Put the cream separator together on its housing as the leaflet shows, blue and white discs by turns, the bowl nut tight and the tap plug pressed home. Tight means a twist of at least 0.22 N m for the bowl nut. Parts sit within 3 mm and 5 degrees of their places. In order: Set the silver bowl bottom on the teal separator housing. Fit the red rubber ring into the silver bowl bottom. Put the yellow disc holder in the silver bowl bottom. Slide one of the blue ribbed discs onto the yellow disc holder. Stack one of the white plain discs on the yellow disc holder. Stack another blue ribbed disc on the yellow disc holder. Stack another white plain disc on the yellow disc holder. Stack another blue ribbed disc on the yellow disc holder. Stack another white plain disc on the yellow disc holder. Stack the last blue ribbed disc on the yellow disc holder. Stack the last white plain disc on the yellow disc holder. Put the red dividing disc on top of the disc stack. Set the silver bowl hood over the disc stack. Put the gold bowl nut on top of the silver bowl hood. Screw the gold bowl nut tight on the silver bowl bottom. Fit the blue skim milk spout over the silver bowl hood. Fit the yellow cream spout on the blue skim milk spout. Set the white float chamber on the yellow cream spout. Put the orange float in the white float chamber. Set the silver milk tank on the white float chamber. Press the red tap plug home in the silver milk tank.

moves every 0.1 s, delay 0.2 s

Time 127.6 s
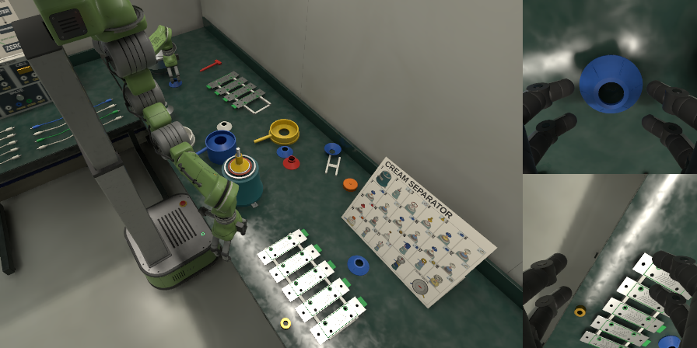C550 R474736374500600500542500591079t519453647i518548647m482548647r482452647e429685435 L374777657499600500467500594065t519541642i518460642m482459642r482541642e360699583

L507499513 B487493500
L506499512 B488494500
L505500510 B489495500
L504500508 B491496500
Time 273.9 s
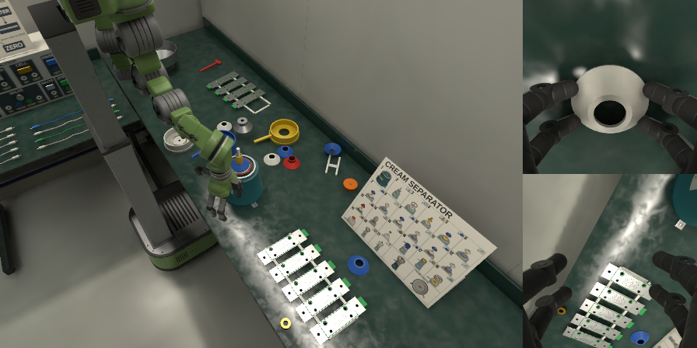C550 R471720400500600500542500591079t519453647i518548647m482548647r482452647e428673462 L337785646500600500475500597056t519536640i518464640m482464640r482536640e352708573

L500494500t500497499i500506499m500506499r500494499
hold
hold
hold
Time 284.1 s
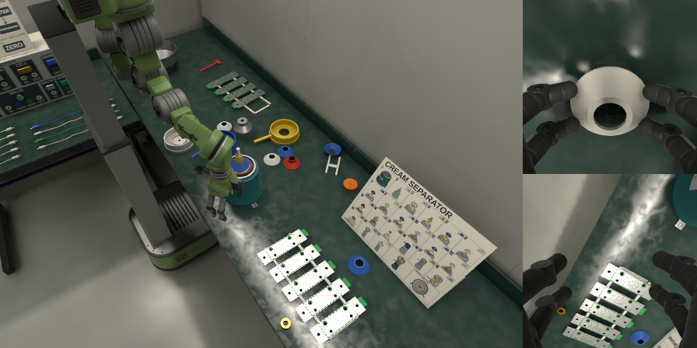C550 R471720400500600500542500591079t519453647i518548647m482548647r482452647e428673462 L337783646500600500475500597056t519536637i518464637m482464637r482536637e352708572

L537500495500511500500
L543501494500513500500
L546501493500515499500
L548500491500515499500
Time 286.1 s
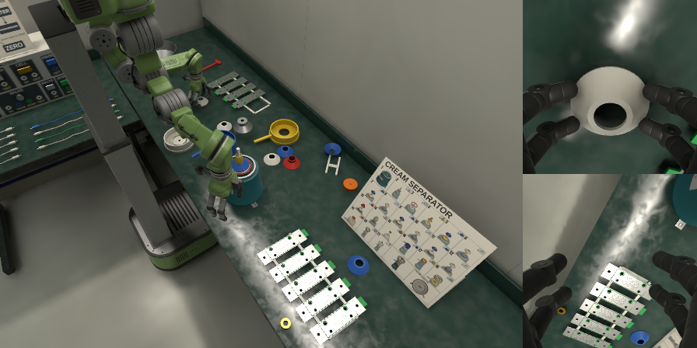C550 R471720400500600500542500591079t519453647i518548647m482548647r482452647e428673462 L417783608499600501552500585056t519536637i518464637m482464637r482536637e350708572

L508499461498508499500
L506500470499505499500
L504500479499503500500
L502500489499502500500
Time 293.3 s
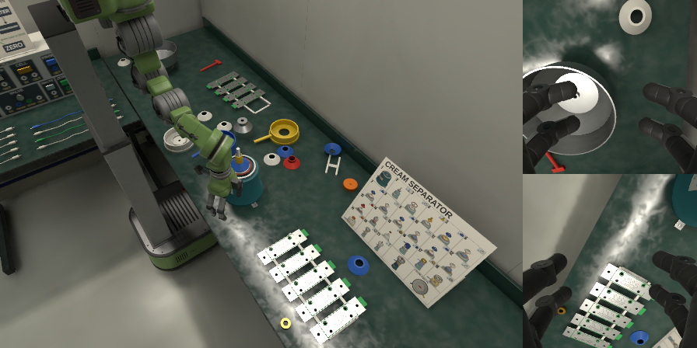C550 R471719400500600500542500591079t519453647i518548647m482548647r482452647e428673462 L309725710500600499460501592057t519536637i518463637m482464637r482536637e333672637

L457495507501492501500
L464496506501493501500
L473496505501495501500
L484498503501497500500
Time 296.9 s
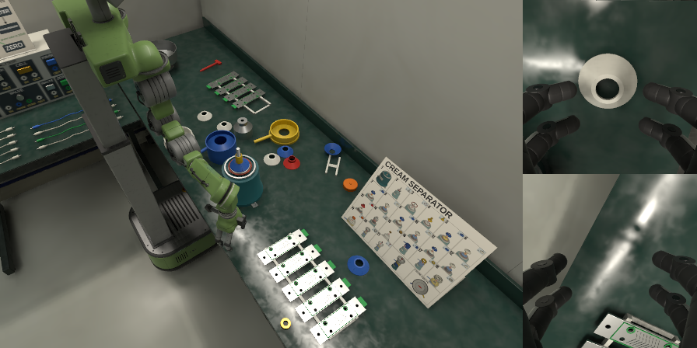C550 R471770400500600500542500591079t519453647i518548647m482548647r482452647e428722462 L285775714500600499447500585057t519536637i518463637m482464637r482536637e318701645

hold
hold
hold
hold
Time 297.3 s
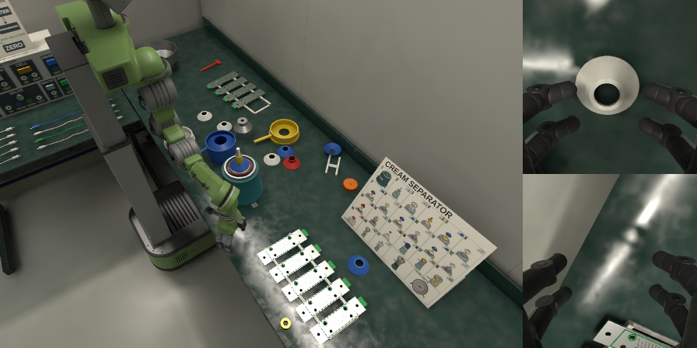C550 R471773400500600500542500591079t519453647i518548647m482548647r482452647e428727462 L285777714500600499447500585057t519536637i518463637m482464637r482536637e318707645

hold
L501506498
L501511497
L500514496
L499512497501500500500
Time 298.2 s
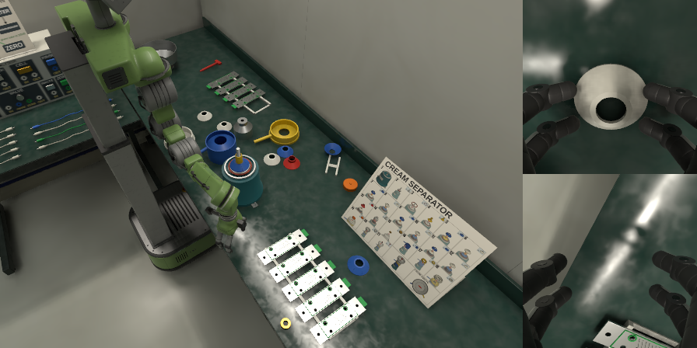C550 R471773400500600500542500591079t519453647i518548647m482548647r482452647e428726462 L285784713500600500447500585057t519536637i518463637m482464637r482536637e318710644

L500505500
L500505499
L500503500
Lt500501500e499500500
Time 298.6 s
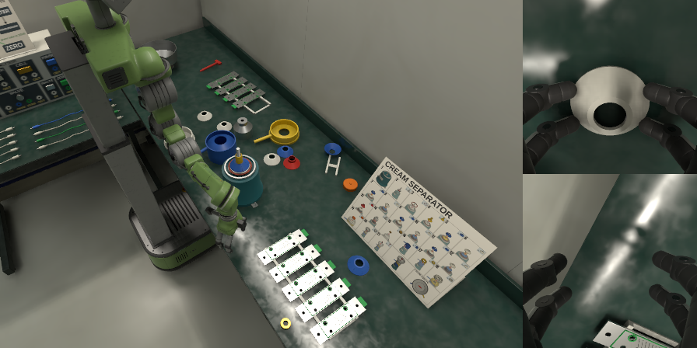C550 R471773400500600500542500591079t519453647i518548647m482548647r482452647e428726462 L285786713500600500447500585057t519536637i518463637m482463637r482536637e318708645

L500502499m500501500
hold
hold
Li500501500r500497496
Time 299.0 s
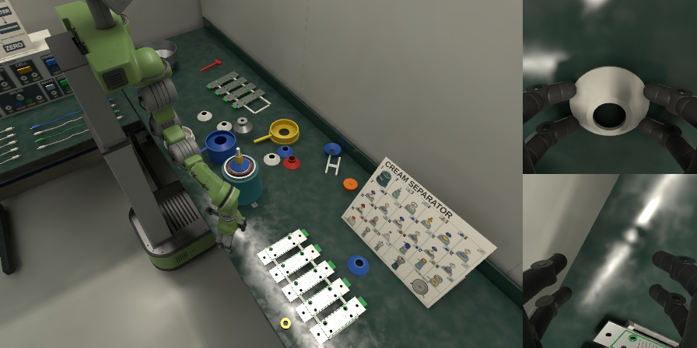C550 R471773400500600500542500591079t519453647i518548647m482548647r482452647e428727462 L285786713500600500447500585057t519536637i518463637m482463637r482537637e317708645

Lt500498500i500504500m500504500r500497500
Lt500495499i500508499m500508499r500493500
Lt500494498i500509498m500509498r500492500
Li500509498
Lr500491498
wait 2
L500500499
L500498499
R500500500 L500495500
L500493500
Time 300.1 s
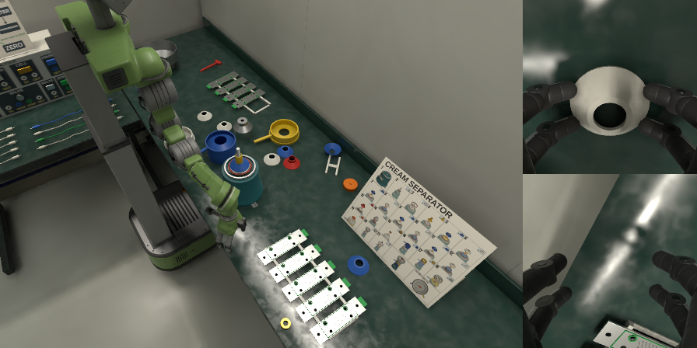C550 R471773400500600500542500591079t519453647i518548647m482548647r482452647e428727462 L285786713500600500447500585056t519536636i518463637m482464637r482536637e317709645

L500493500
L500494499
hold
hold
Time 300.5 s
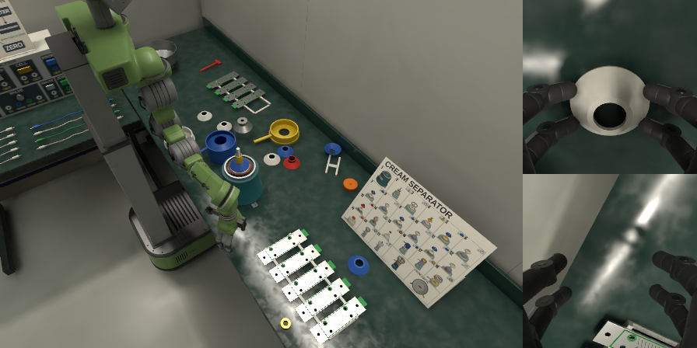C550 R471773400500600500542500591079t519453647i518548647m482548647r482452647e428727462 L285784713500600500447500585056t519536636i518463637m482464637r482536637e318709645

hold
hold
L501498499
L501498498
L501498498
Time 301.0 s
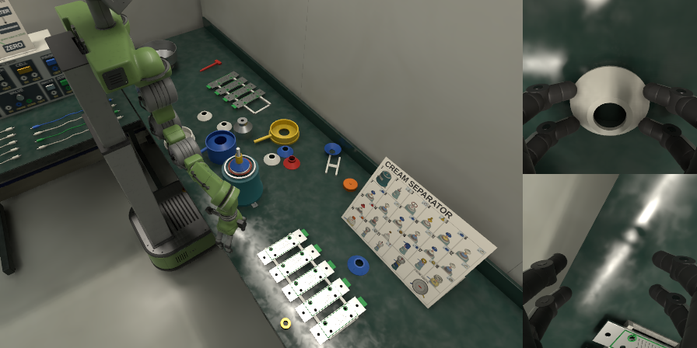C550 R471773400500600500542500591079t519453647i518548647m482548647r482452647e428727462 L285784713500600500447500585056t519536636i518463637m482464637r482536637e318709644

hold
hold
hold
L504499492
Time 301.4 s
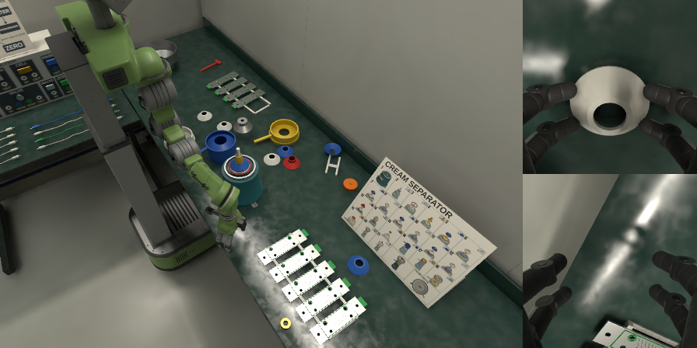C550 R471773400500600500542500591079t519453647i518548647m482548647r482452647e428727462 L285783713500600500447500585056t519536636i518463637m482464637r482536637e318711644

L508499484
L512500476
L513498473
L514499471
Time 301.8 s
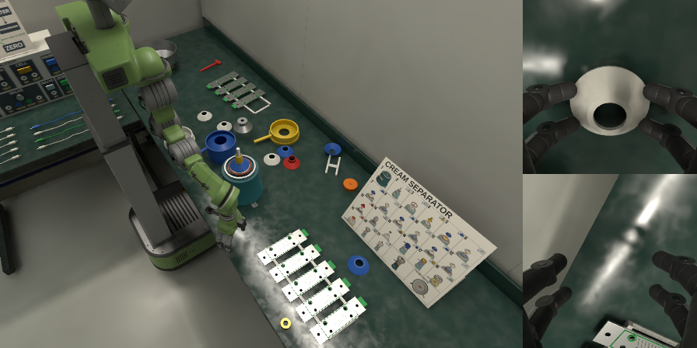C550 R471773400500600500542500591079t519453647i518548647m482548647r482452647e428727462 L287783709499600500447499585056t519536636i518463637m482464637r482536637e320718640

L514500472e511521476
L514500472499499499500
L513499472
L513500472
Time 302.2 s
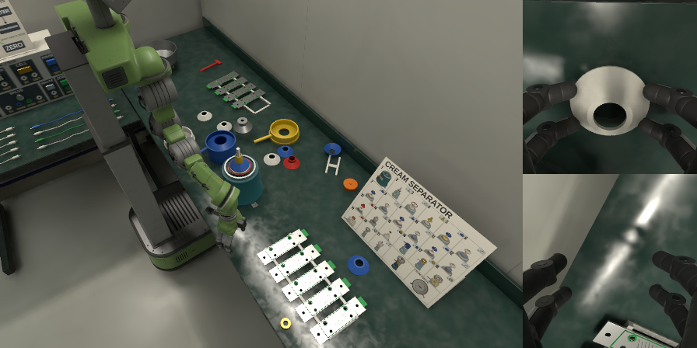C550 R471773400500600500542500591079t519453647i518548647m482548647r482452647e428726462 L293783698499600501447499585056t519536636i518463637m482464637r482536637e325731630

L513499474
L512500477
L509500481
L505500488
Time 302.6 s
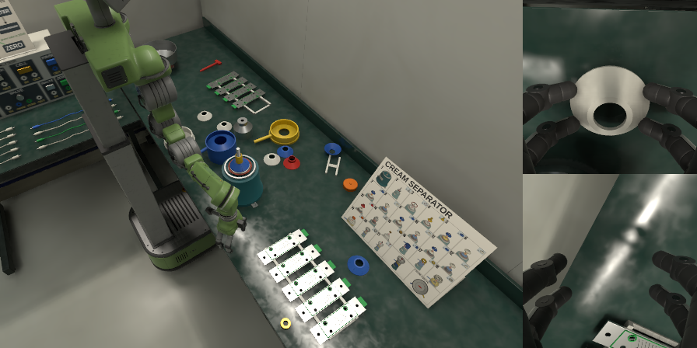C550 R471773400500600500542500591079t519453647i518548647m482548647r482452647e428726462 L298783687500600501446499584056t519536636i518463637m482464637r482536637e330738620

hold
hold
hold
hold
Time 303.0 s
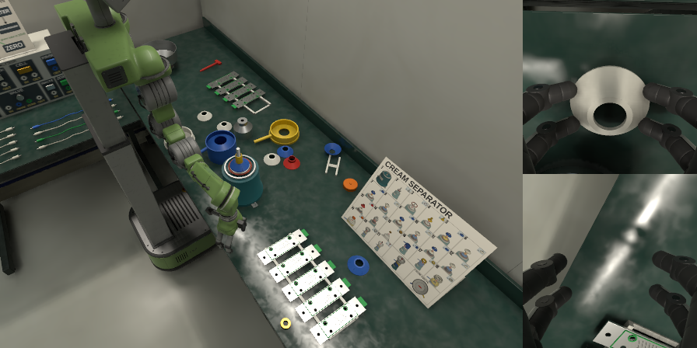C550 R471773400500600500542500591079t519453647i518548647m482548647r482452647e428726462 L300783683500600500446500584056t519536636i518463637m482464637r482536637e332740616

hold
L500500500
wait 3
B500498500
B500492500
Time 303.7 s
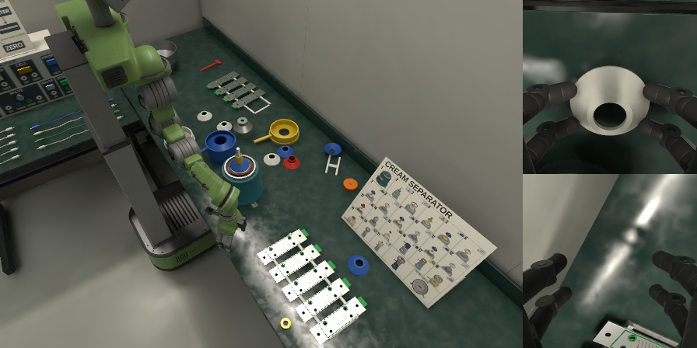C550 R471773400500600500542500591079t519453647i518548647m482548647r482452647e428726462 L300783683500600500446500584056t519536636i518463637m482464637r482536637e332740616

B500483500
B500474500
B500465499
B499456499
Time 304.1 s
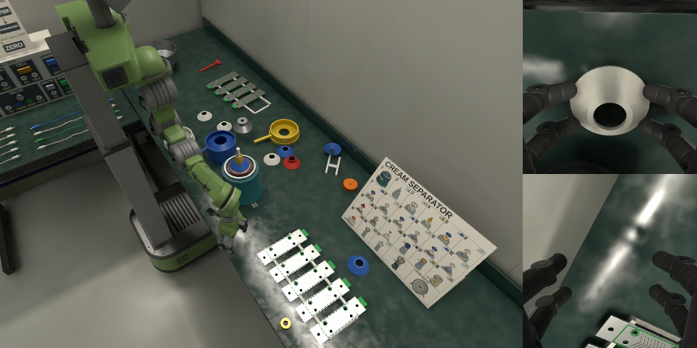C550 R473772397500600500542500591079t519453647i518548647m482548647r482452647e430726459 L302784680500600500446501584056t519536636i518463637m482464637r482536637e333740613

B499449499
B499443499
B500438499
B499434499
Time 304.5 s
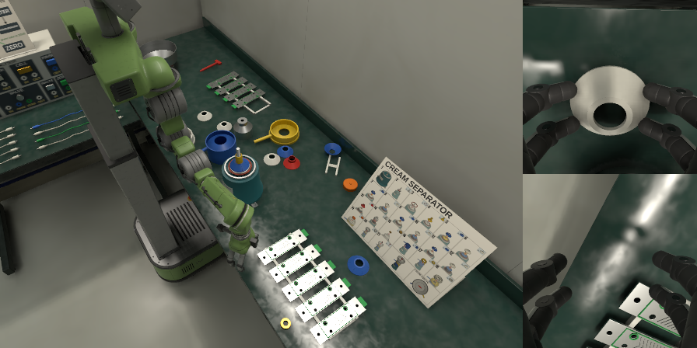C550 R484773380500600500542500591079t519453647i518548647m482548647r482452647e440726445 L314783664500600500446500584056t519536636i518463637m482464637r482536637e343740599

B499431499
B499429499
B500428499
B500429499
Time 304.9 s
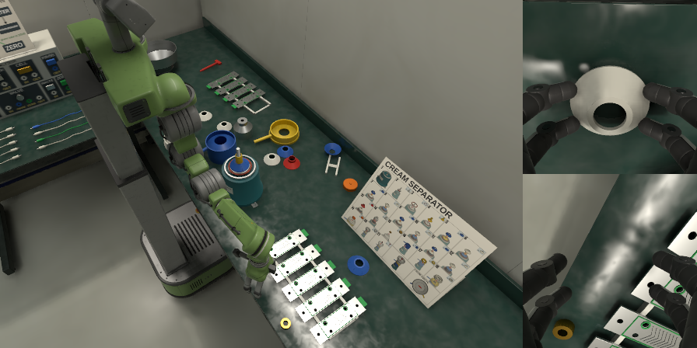C550 R498773357500600500543500590079t519453647i518548647m482548647r482452647e454726422 L329783641500600500447500584056t519536636i518463637m482464637r482536637e358740577

B499432499
B499435499
B499440499
B500446499
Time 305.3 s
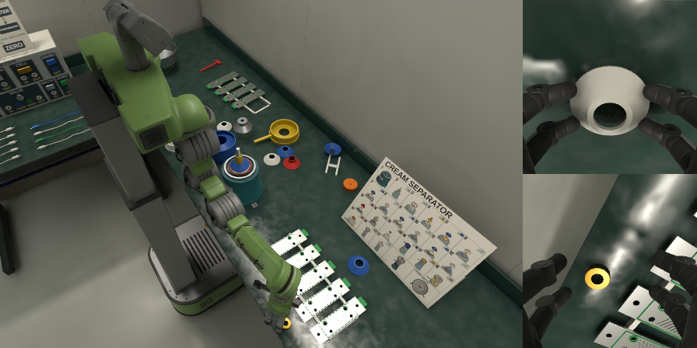C550 R514774332500600500543500590079t519453647i518548647m482548647r482452647e470726398 L346782617500600500447500585056t519536636i518463637m482464637r482536637e375740553

B499453499
B499460499
B499468499
B500476499
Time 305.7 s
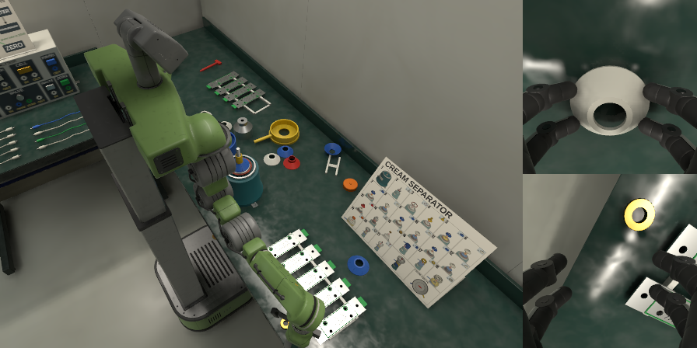C550 R526774314500600500543500590079t519453647i518548647m482548647r482452647e483726378 L358782599500600500447500585056t519536636i518463637m482464637r482536637e388740534

B500486500
hold
hold
hold
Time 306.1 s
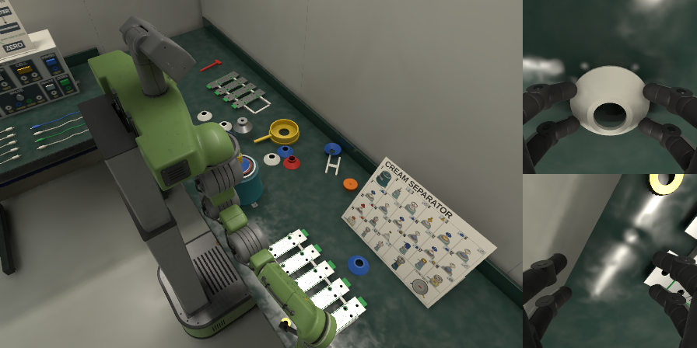C550 R531774306500600500543500590079t519453647i518548647m482548647r482452647e488726369 L363782591500600500447500585056t519536636i518463637m482464637r482536637e394740525

hold
hold
hold
hold
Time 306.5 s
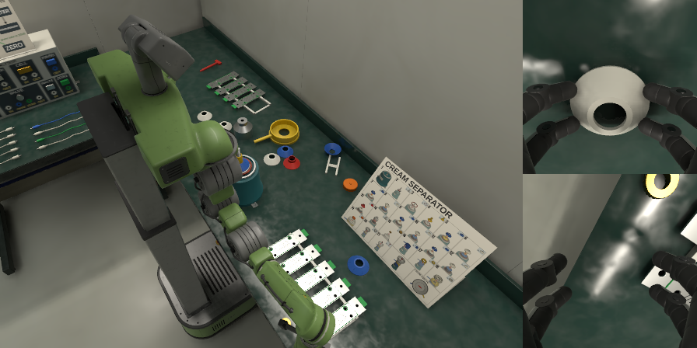C550 R530773307500600500543500590079t519453647i518548647m482548647r482452647e488726369 L363783592500600500447500585056t519536636i518463637m482464637r482536637e393740525

hold
Lt499495500
hold
hold
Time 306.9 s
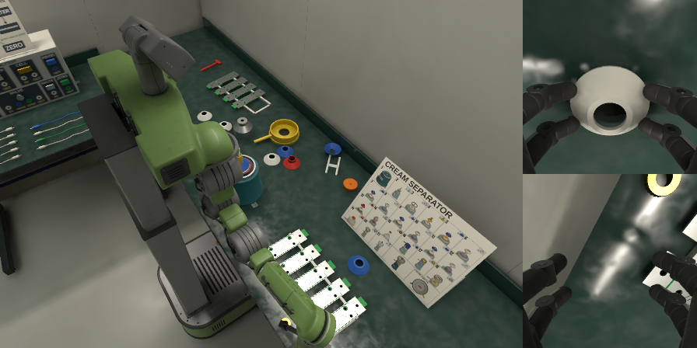C550 R530773307500600500543500590079t519453647i518548647m482548647r482452647e488726369 L363783592500600500447500585056t519536636i518463637m482464637r482536637e393740525

R500499499 L500497499
R500494499e500494500 L500493499e500494500
R500488500e500488500 L500488500e500488500
R500482500e500482500 L500483500e500482500
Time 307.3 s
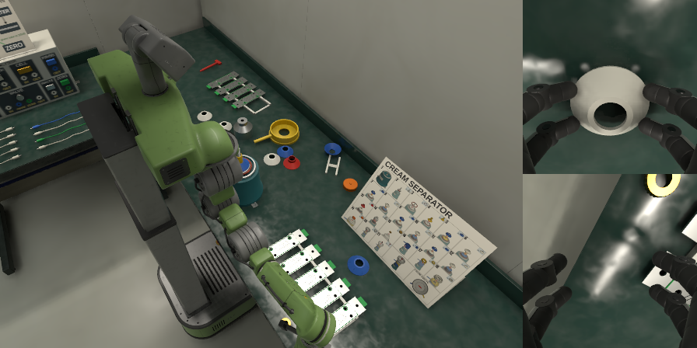C550 R530773307500600500543500590079t519453647i518548647m482548647r482452647e488726369 L363782592500600500447500585056t518536637i518464637m482464637r482536637e393740525

R500479500e500479500 L500478500e500479500
R500474499e500476499 L500473500e500476501
R500473499e500475500 L500472500e500475501
R500474500e500475500 L500474499e500475500
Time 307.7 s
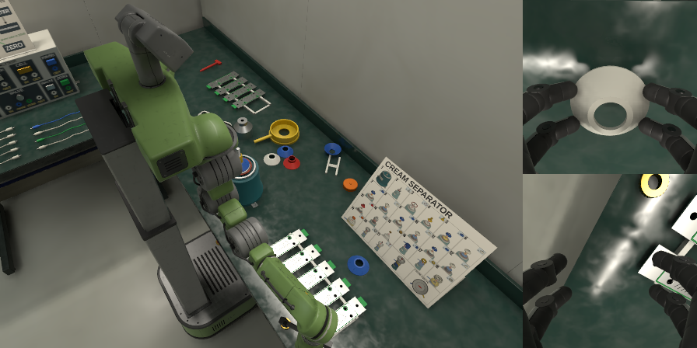C550 R530765307500600500543500590079t519453647i518548647m482548647r482452647e488719369 L363774592500600500447500585056t518536638i518464637m482464637r482536637e393733525

R500477500e500476500 L500477499e500477500
R500478500e500477500 L499478500e500478500
R500478500e500478500 L500477500e500478500
R500477500e500478500 L500477499e500477500
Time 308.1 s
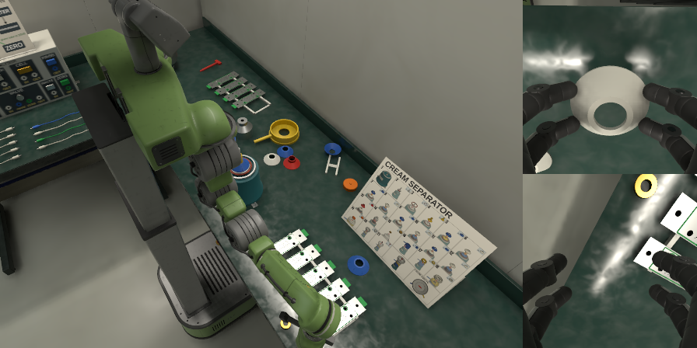C550 R530754307500600500543500590079t519453647i518548647m482548647r482452647e488709369 L363764592500600500447500585056t518536638i518464637m482464637r482536637e393723525

R500477500e500477500 L500477499e500477500
R500477499e500477500 L499477500e500477500
R499478499e500478500 L500476500e500477500
R499478499e500478500 L500477500e500477500
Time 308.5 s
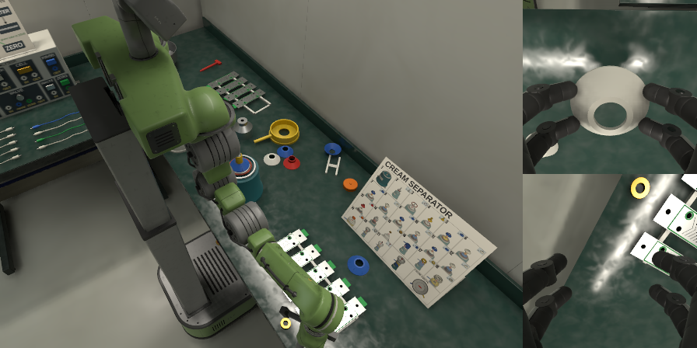C550 R530745307500600500543500590079t519453647i518548647m482548647r482452647e488699369 L363754592500600500447500585056t518536638i518464637m482464637r482536637e393714525

R500479500e500478500 L500478500t500494498m500508499e500478500
R500480500e500479500 L500479500e500479500
R500479500e500479500 L500479499e500479500
R500479499e500479500 L500479499e500479500
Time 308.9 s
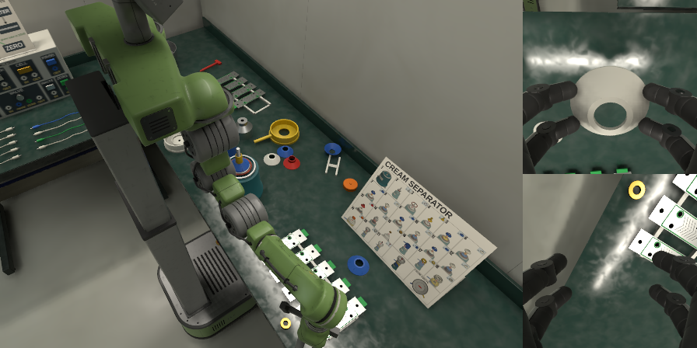C550 R530736307500600500543500590079t519453647i518548647m482548647r482452647e488690369 L363745592500600500447500585056t518536637i518464637m482464637r482536637e393704525

R500479499e500479500 L500479499e500479500
R500480500e500479500 L500478500e500479500
R500481500e500480500 L500480500e500480500
R500485500e500483500 L499485500e500482500
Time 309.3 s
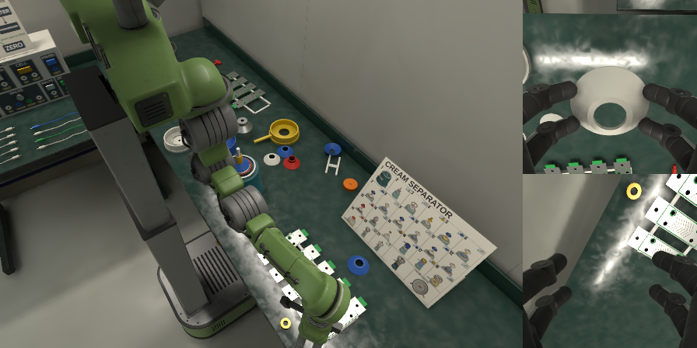C550 R530727307500600500543500590079t519453647i518548647m482548647r482452647e488681369 L363736592500600500447500585056t518536637i518464637m482464637r482536637e393696525

R500491500e500488500 L500491499e500488499
hold
hold
hold
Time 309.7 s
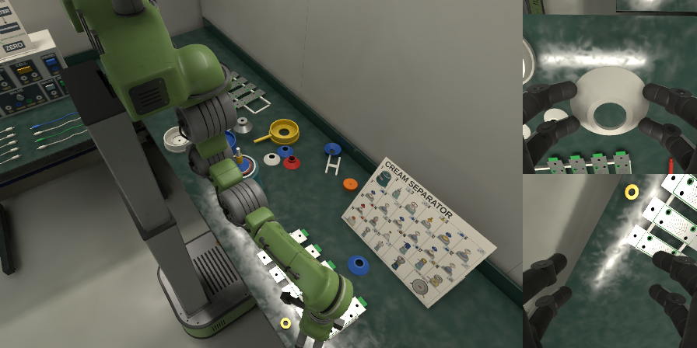C550 R530722307500600500543500590079t519453647i518548647m482548647r482452647e488674369 L363731592500600500447500585056t518536637i518464637m482464637r482536637e393688525

hold
R499499499
L501499500
L506499500500502500500
L513499501500505500500
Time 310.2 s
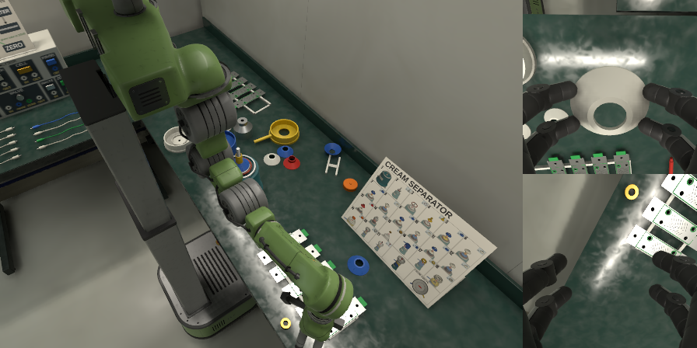C550 R530722307500600500543500590079t519453647i518548647m482548647r482452647e488674369 L363731592500600500447500585056t518536637i518464637m482464637r482536637e394688525

L520499502500507500500
L526499502500508500500
L529499501500509500500
L531500501500510500500
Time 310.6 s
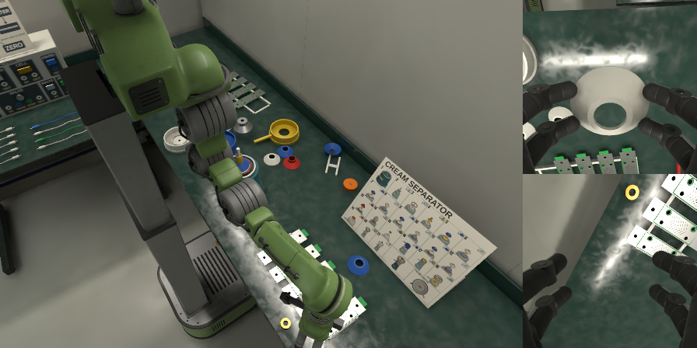C550 R530721307500600500543500590079t519453647i518548647m482548647r482452647e488674369 L368731593500600500452500588056t518536637i518464637m482464637r482536637e396689524

L531499501500510500500
L531498501500510499500
L530498502500510499500
L530499501500510500500
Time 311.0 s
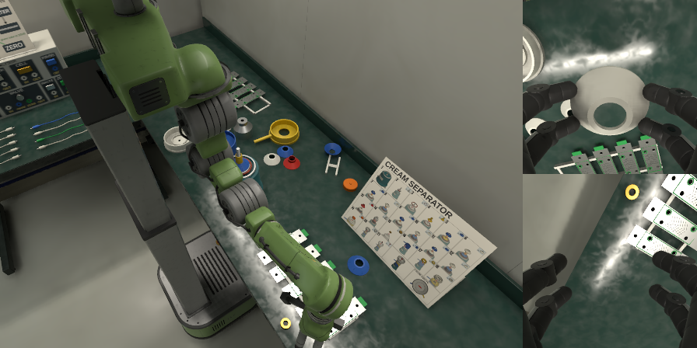C550 R530721307500600500543500590079t519453647i518548647m482548647r482452647e488674369 L380731593499600500465500594056t518536637i518464637m482464637r482536637e401690523

L529499500500509500500
L529499498500510500500
L529498497500510499500
L529498496500510499500
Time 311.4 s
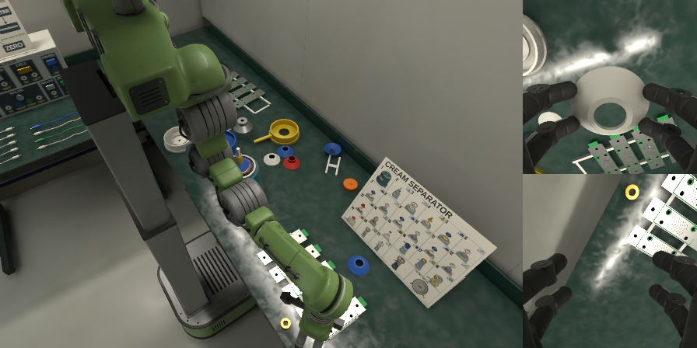C550 R530721307500600500543500590079t519453647i518548647m482548647r482452647e488674369 L393730594499600500478500598056t518536637i518464637m482464637r482536637e406690522

L528498494500509499500
L528499492500508500500
L529499489500507500500
L530498488500507500500e510496488
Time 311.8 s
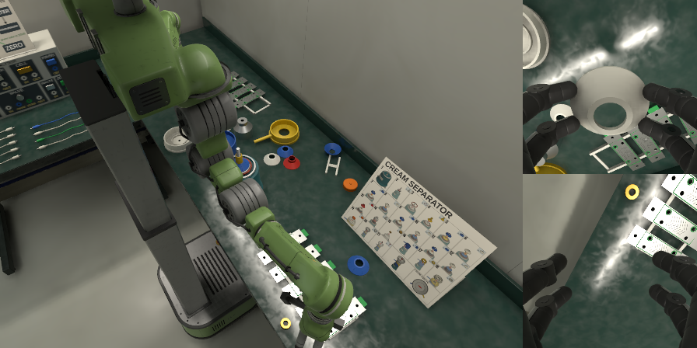C550 R530721307500600500543500590079t519453647i518548647m482548647r482452647e488674369 L405730593500600500492500600056t518536637i518464637m482464637r482536637e411690519

L530498486500507499500
L528498485500507499500
L527499484499507499500e508496486
Re501503499 L527496484499507500500
